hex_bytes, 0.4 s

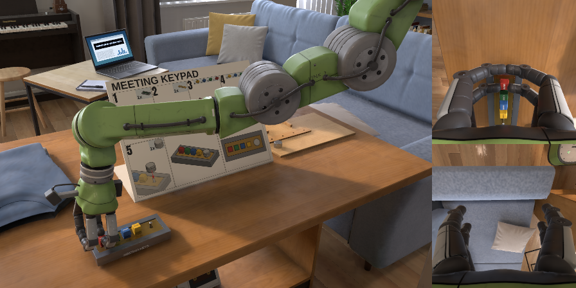R 939 367 1471, 0 100 0, -85 0 -53, 126, tips 18 -74 147, 18 74 147, -18 74 147, -18 -74 147. L -239 541 616, -14 99 -9, -54 0 84, 0, tips 18 8 130, 18 -4 130, -18 -13 129, -18 14 129. Base. Camera 574, 0 46 89, 100 -1 0

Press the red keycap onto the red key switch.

7FD8057FD80080080000080080080080080080080080080080080080080C8097C1800800800DE58008F083C8006C484980071683E8008E0834800800800
